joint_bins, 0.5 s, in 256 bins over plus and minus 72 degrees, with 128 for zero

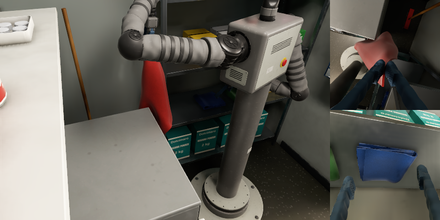R joints -32 8 -5 131 24 -84 34, 325 -241 142, 48 0 -88, 0 100 0, 124. L joints 118 70 -91 121 -128 142 74, 393 361 594, 3 9 -100, 97 -22 1, 2. Camera -480 994 1037, 61 -52 -60, -65 -76 0

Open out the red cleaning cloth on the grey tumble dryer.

128 128 128 128 128 128 128 255 115 134 121 113 111 110 130 0
